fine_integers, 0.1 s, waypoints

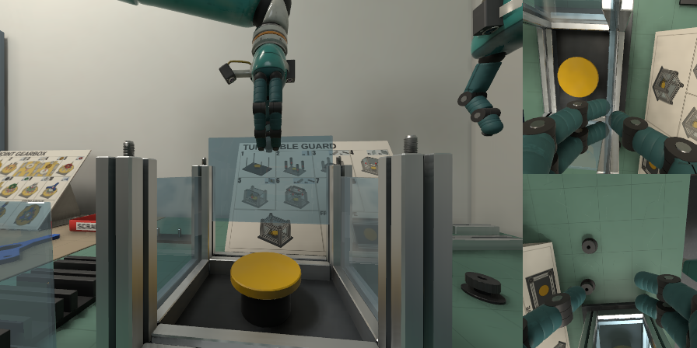R 420 -273 240, 0 -1 -100, -100 0 0, 43, tips 0 -30 145, 12 30 146, -12 30 147. L 476 24 226, -6 0 -100, 100 0 -6, 0, tips 0 8 145, 12 -8 146, -12 -8 146. Base. Head 6 0. Camera 191 9 173, 100 10 0, 10 -100 0
42031,-27332,24028,22159,-22150,32,4327,0,-3039,14504,1152,2961,14622,-1151,3034,14685,47584,2423,22596,-21934,-21875,571,0,0,767,14475,1152,-813,14586,-1151,-799,14605,0,0,0,974,18

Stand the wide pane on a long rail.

42028,-27258,24050,22329,-21987,27,4381,0,-3049,14500,1152,2971,14615,-1151,3043,14679,47603,2440,21859,-21934,-21883,573,90,0,-1540,13080,1151,1101,13653,-1152,1289,13510,-2,-1,-6,848,55
